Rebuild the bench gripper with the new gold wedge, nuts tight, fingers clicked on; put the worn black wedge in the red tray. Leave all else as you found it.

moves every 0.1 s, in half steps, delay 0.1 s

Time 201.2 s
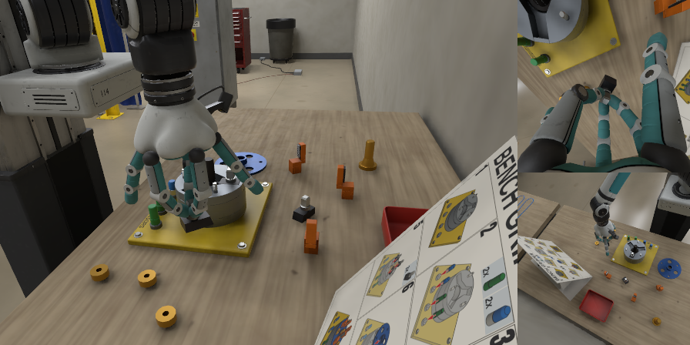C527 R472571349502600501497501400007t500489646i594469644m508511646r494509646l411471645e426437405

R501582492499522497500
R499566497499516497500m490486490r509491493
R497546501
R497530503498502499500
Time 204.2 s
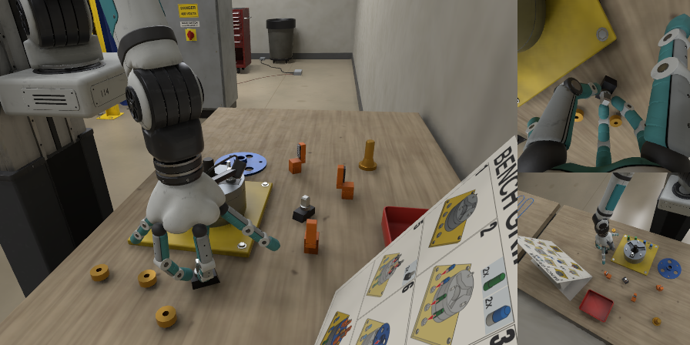C527 R473591347504600500486501401025t500479646i610465632m512517646r488517646l388463629e433446396

R497478503
R497466503
R499452502500498500500
R502432507500492500500
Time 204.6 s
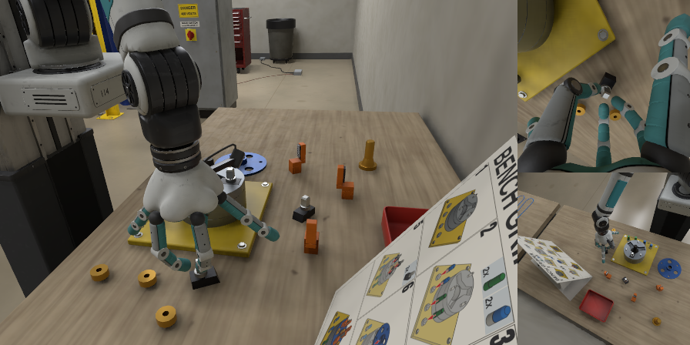C527 R472585347504600500486501401025t500479646i610465632m512517646r488517646l388463629e431444398

R504416517499486502500
R507414537499482502500
R510424557499480502500
R517448575501482503500
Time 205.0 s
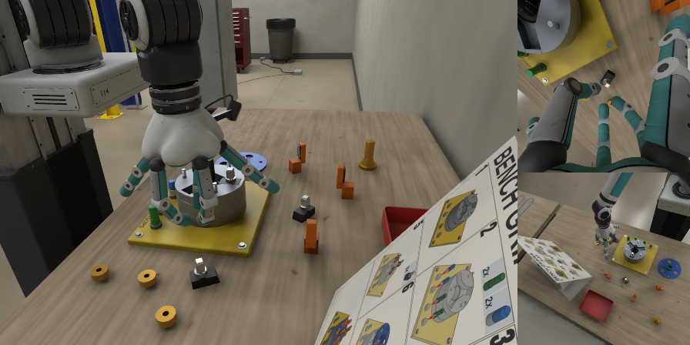C527 R474567353503600500497500400025t500479646i610465632m512517646r488517646l388463629e426435407

R520470589501482503500
R522486594499482502500
R521494596499482502500
R521498596502482501500
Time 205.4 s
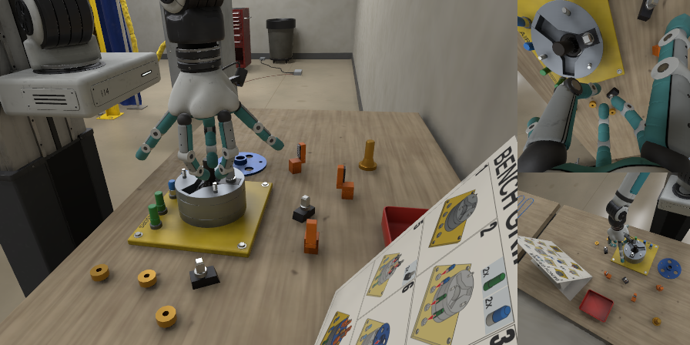C527 R479562373501600499511499401025t500479646i610465632m512517646r488517646l388463629e422429420

R520502589502482501500
R512514564502486501500
R507522537502490501500
R503518516
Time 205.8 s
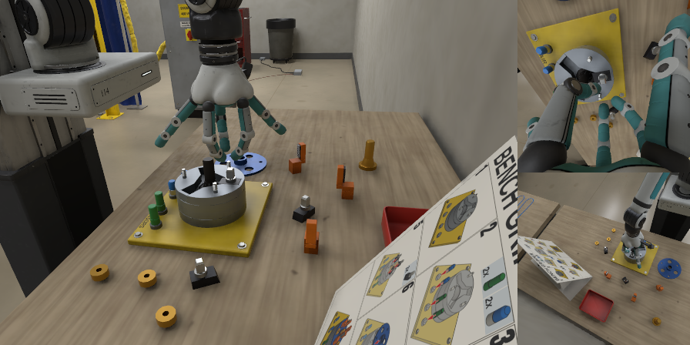C527 R483564391500600499524499403025t500479646i610465632m512517646r488517646l388463629e424427427

R500508506
R499502504
hold
hold
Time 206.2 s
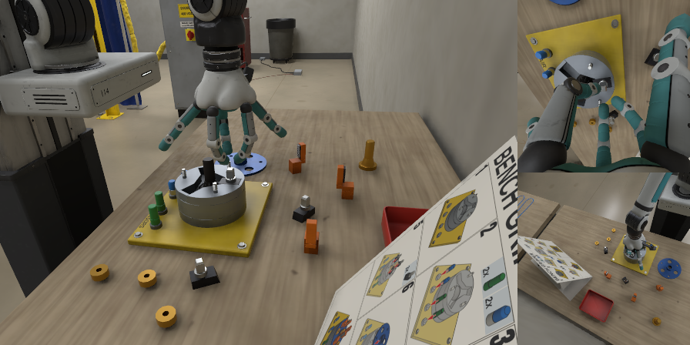C527 R483566392500600500524500403025t500479646i610465632m512517646r488517646l388463629e425427427

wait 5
R498500499
hold
hold
R496498499
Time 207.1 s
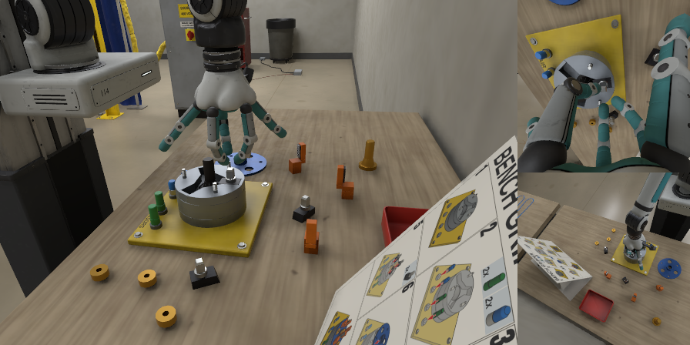C527 R483566391500600500524500403025t500479646i610465632m512517646r488517646l388463629e425428427

hold
R498498499
R498502499
R498518499
R496534499500498500500
R496534499
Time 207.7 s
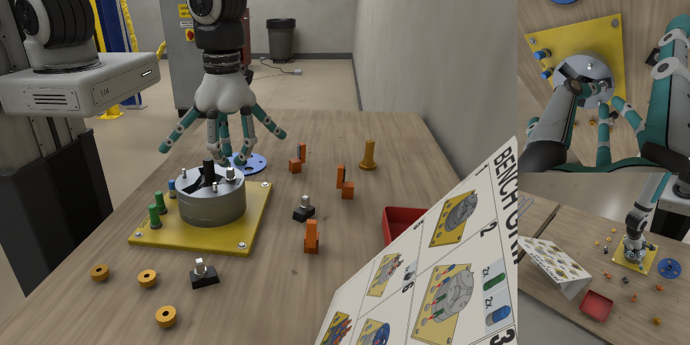C527 R483569391500600500525500403025t500479646i610465632m512517646r488517646l388463629e427429425

R498526499
R497518501
R497510501
hold
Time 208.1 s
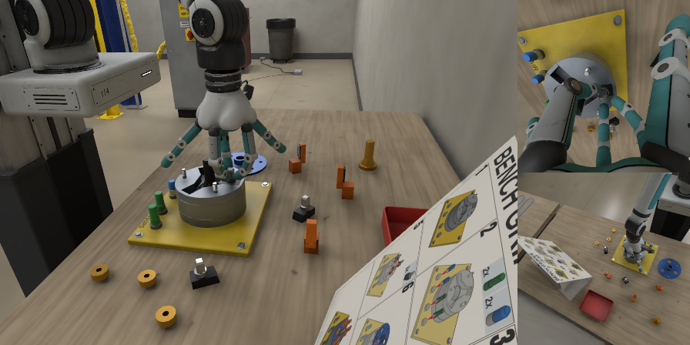C527 R483575391500600500525500403025t500479646i610465632m512517646r488517646l388463629e430431423

R498500499
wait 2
Rt500501500i503499497m499499500r500499500
Rt500504500m497496500r502497500
hold
Rt500504500m497496500r502497500
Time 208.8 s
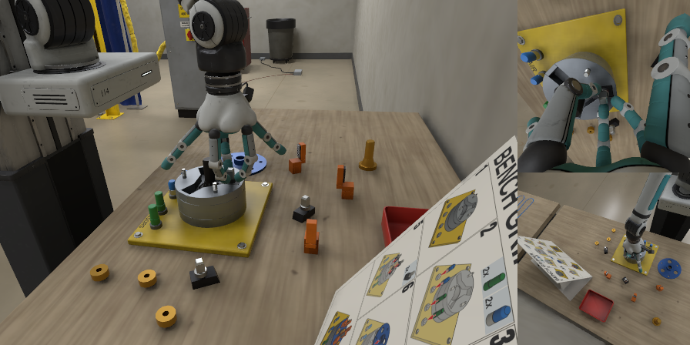C527 R483575391500600500525500403023t500481646i610465632m511516647r488516646l388463629e430431423

Rt500504500m497496500r503496500
Rt500504500m497496500
Rt500499500m497496500r503496500
Rt500499500m500499499r503496500
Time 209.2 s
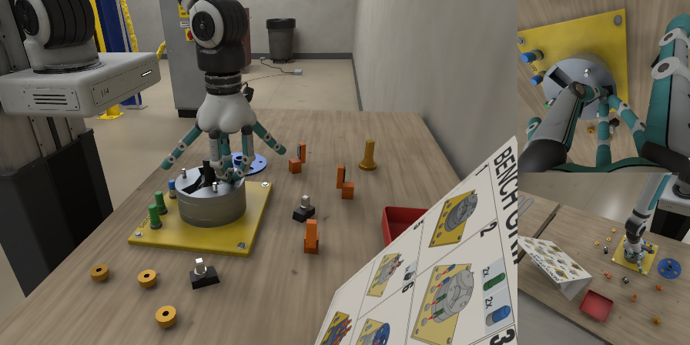C527 R483575391500600500525500403013t500485647i610465632m508512647r491512647l388463629e430431423

Rm500500499r503496500
Rt500504498i502499498m497496497r501498498
Rt500509496i500499500m494493496r503495496l504501503
R497496501t500512494i496501503m493491495r505493494l506502505
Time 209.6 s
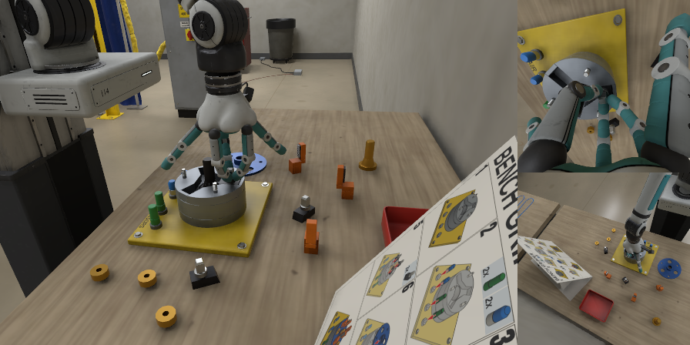C527 R483575391500600500525500403011t500484647i610465632m508510647r493510647l388463629e430431423

R497492501t500512494i494502505m493491495r507492494l506502505
R498486499i493502505m493492494l506502505
R498480499t500510494i494502505l506502505
R498470499i494502504l506502504
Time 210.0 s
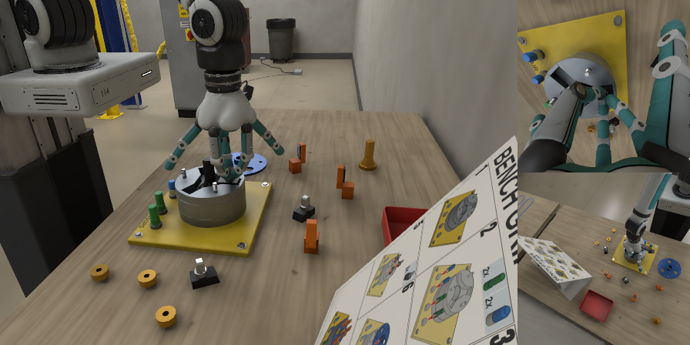C527 R483573391500600500525500403008t500487646i604466637m507508646r493509646l395466636e429430424

R498464499t500511494i494502504m493492494r507491493l506502504
R498476499t500512493i496501503m492491493r508490492l506502504
Rt500514491i495502503m491490492r509489491l507502504
R498498499t500515491i497501502m490489491r510489491l507502504
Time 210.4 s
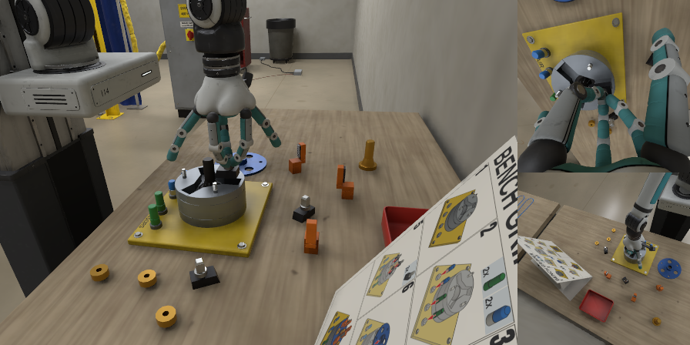C527 R483568391500600500525500403007t500487646i599468641m506508646r493509646l402468640e426428426

Ri499500500l506502503
R497492501i499500500l505502503
R497470501
R500448496500498500500i497501502
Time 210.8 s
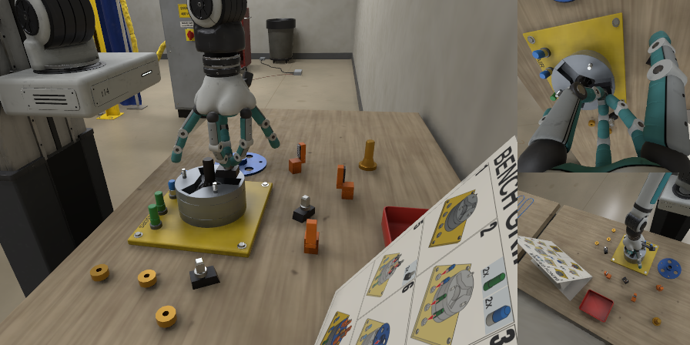C527 R483567391500600500525500403007t500487646i595469642m506508646r493509646l408470644e426428426

R509444471500488500500i496501502
R519452443500478500500
R529472419500472500500i499501500m490490491
R534492406499466502500t499514491i499501500m489490491
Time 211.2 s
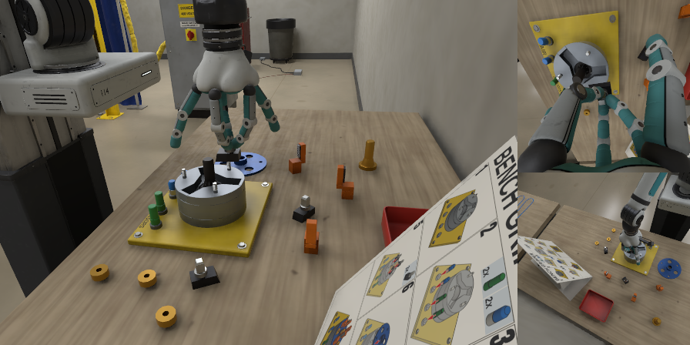C527 R485557385500600500534500406007t500487646i591470644m506508646r493509646l410471645e422426427

R533502401499464502500t499514491i498501501
R533506401500464500500
R530524409498464499500
R528546421498464499500
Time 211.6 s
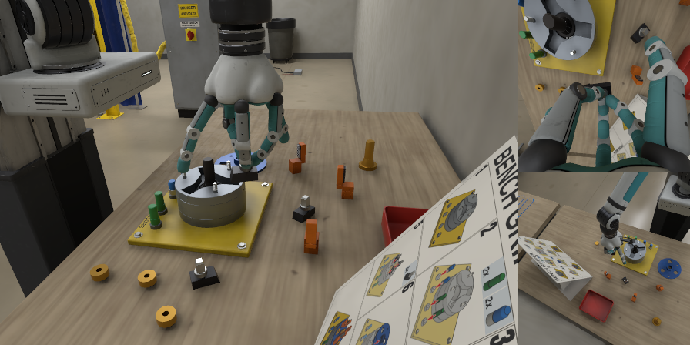C527 R494557361499600500561501421007t500487645i589471645m506508646r493509646l410471645e433436412

R522570438498466499500
R514586456497466501500
R507592475497466501500
R504586491498470499500
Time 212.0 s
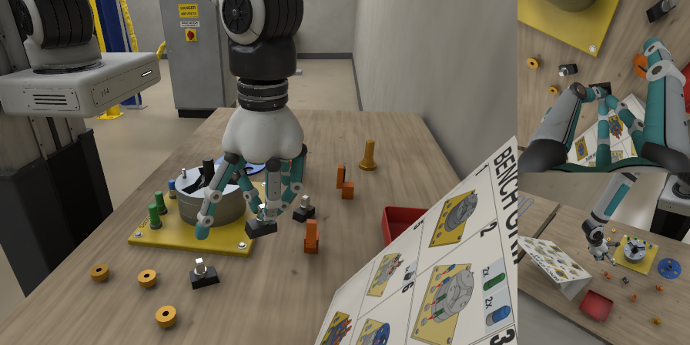C527 R498572349498600500578501437007t500487645i589471645m506508646r493509646l410471645e440446403

R501566498498480499500
R499546502
R499530504499498497500
R497520501t499514491m489490491
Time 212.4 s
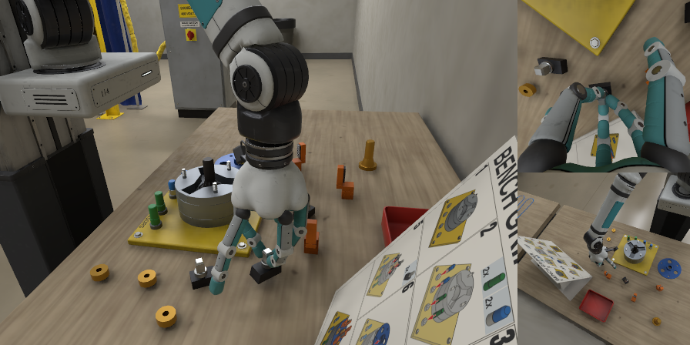C527 R499588347498600499587501450007t500487645i589471645m506508646r493509646l410471645e446455397

R497508501500500500500t499514491
Rt499514491
Rt499514492
Rt499514492
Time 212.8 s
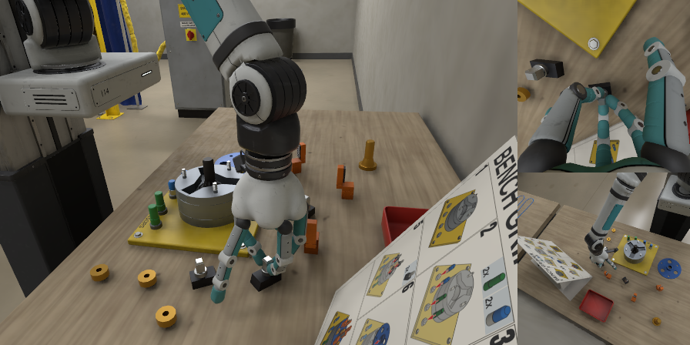C527 R499590347498600499587501450007t500488645i589471645m506508646r493509646l410471645e446456397

R497500501t499510494m491493494r508492494
Rt500504498m497497498r503497498
Rt500500499m500501500r500501500
Rt500499500
Rm500501500r500501500
Rt500499500m500501500r500501500
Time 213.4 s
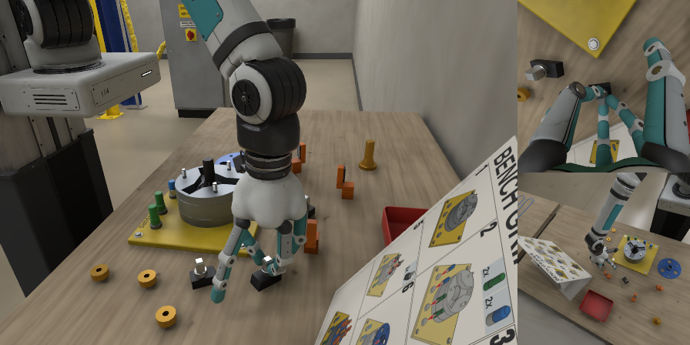C527 R499590347498600499587501450011t500486646i589471645m507510646r491511647l410471645e446456397

Rt500497499m502503499r498502499
Rt500494500i508497496m505507500r496505500l492497496
Rt500494500i513496492m505507500r496506500l487496492
Rt500497501i516495489m504505501r498504501l487496492
Ri515495489l489496492
